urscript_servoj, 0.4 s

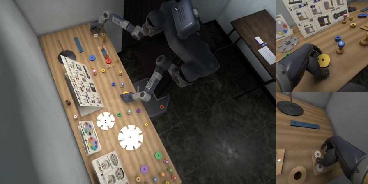R joints 85 37 -34 61 44 -62 -25, 381 -640 49, 10 15 -98, 84 -54 0, 25, tips 15 19 125, 15 75 125, 6 44 74, -10 40 66, -21 39 60. L joints -94 47 129 102 10 -67 -55, 373 27 17, -10 -41 -91, -97 23 0, 47, tips 15 -4 124, 15 -89 125, 6 -43 74, -10 -40 66, -22 -39 59. Torso joints 652. Base. Camera 656 430 1393, -26 -26 -93, -89 44 13
servoj([1.4848, 0.6390, -0.5921, 1.0575, 0.7700, -1.0800, -0.4448]) # right
rq_move(189) # right
set_thumb([0.015, 0.019, 0.125]) # right
set_index([0.015, 0.075, 0.125]) # right
set_middle([0.006, 0.044, 0.074]) # right
set_ring([-0.010, 0.040, 0.066]) # right
set_little([-0.021, 0.039, 0.060]) # right
servoj([-1.6419, 0.8197, 2.2600, 1.7828, 0.1768, -1.1757, -0.9597]) # left
rq_move(129) # left
set_thumb([0.015, -0.004, 0.124]) # left
set_index([0.015, -0.089, 0.125]) # left
set_middle([0.006, -0.043, 0.074]) # left
set_ring([-0.010, -0.040, 0.066]) # left
set_little([-0.022, -0.039, 0.059]) # left
set_torso([0.652])
set_base([0.000, 0.000, 0.0000])

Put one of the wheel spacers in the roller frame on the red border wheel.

set_thumb([0.015, 0.020, 0.125]) # right
set_index([0.015, 0.074, 0.126]) # right
set_middle([0.007, 0.044, 0.074]) # right
set_little([-0.021, 0.039, 0.059]) # right
servoj([-1.6422, 0.8194, 2.2583, 1.7829, 0.1753, -1.1746, -0.9586]) # left
rq_move(174) # left
set_thumb([0.015, -0.017, 0.124]) # left
set_index([0.015, -0.077, 0.125]) # left
set_middle([0.006, -0.044, 0.074]) # left
set_ring([-0.010, -0.040, 0.065]) # left
set_little([-0.021, -0.039, 0.058]) # left
set_base([0.000, 0.000, -0.0001])
